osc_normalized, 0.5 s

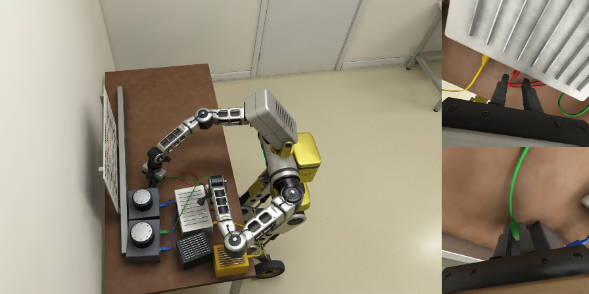R 619 -87 44, 17 20 -97, -77 63 0, 14. L 340 87 93, 2 0 -100, 32 -95 0, 26. Base. Camera 508 894 1704, -13 -57 -81, -99 16 5

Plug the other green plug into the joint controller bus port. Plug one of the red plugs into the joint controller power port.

[0.000, 0.000, 0.000, 0.000, 0.000, 0.000, 1.00, -0.077, -0.010, 0.016, 0.010, -0.009, 0.532, 0.53, 0.000, 0.000, 0.000]
